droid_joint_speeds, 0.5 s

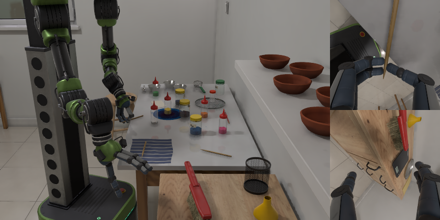R joints 41 31 80 0 -101 -35, 619 -628 144, 74 -16 -66, 66 -1 75, 126, tips 0 -75 146, 12 74 147, -12 74 147. L joints -59 -40 128 -36 -48 -131, 250 60 -6, 18 -9 -98, 88 -42 20, 3, tips 0 11 129, 12 -9 131, -12 -9 130. Torso joints 575. Base. Camera 1032 -1418 728, -33 87 -37, 94 35 -1

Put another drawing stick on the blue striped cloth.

[0.00, 0.00, 0.00, 0.00, 0.00, 0.00, 0.00, 0.000, 0.000, 0.000, 0.000, 0.000, 0.000, 0.000, 0.000, 0.000, -0.01, 0.02, 0.10, 0.04, -0.12, -0.06, 1.00, 0.000, 0.000, 0.000, 0.000, 0.000, 0.000, 0.000, 0.000, 0.000, 0.000, 0.000, 0.000, 0.000]
